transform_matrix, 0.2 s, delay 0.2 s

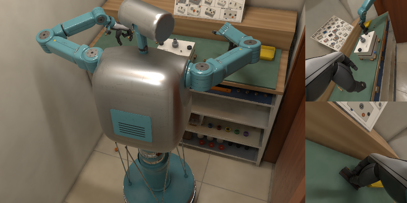R 666 -313 842, 0 0 -100, 85 -53 0, 4, tips 15 38 125, 21 55 125, 3 58 127. L 420 260 1003, -1 0 -100, -76 65 0, 28, tips 16 -17 125, 15 -76 126, 6 -43 74. Base. Camera -765 -413 1984, 60 29 -74, 32 -94 -10
right matrix: 0.532 0.847 0.000 0.666 0.847 -0.532 0.003 -0.313 0.002 -0.002 -1.000 0.842; gripper: 0.004; thumb: 0.015 0.038 0.125; index: 0.021 0.055 0.125; middle: 0.003 0.058 0.127
left matrix: -0.648 -0.762 -0.007 0.420 -0.762 0.648 -0.001 0.260 0.006 0.004 -1.000 1.003; gripper: 0.028; thumb: 0.016 -0.017 0.125; index: 0.015 -0.076 0.126; middle: 0.006 -0.043 0.074
base: 0.000 0.000 0.000

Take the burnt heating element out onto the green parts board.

right matrix: 0.532 0.847 -0.001 0.666 0.847 -0.532 0.002 -0.313 0.001 -0.002 -1.000 0.842; gripper: 0.009; thumb: 0.015 0.036 0.125; index: 0.021 0.058 0.125; middle: 0.004 0.061 0.127
left thumb: 0.015 -0.016 0.125; middle: 0.006 -0.044 0.074
